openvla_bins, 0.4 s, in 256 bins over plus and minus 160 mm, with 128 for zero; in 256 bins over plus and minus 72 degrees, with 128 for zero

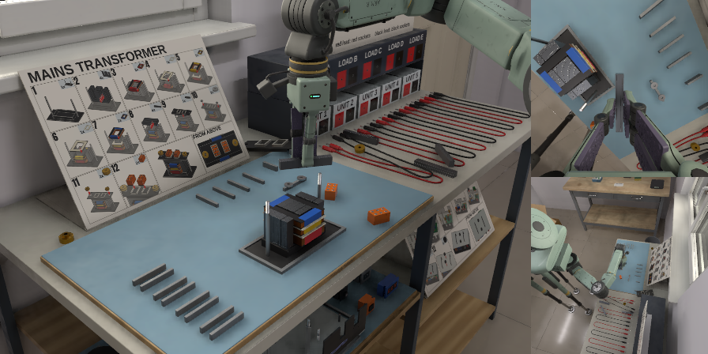R 72 -40 959, 1 90 45, -21 -43 88, 11. Base. Camera 512, 0 -90 -44

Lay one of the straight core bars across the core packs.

110 149 85 128 82 106 0 128 128 128
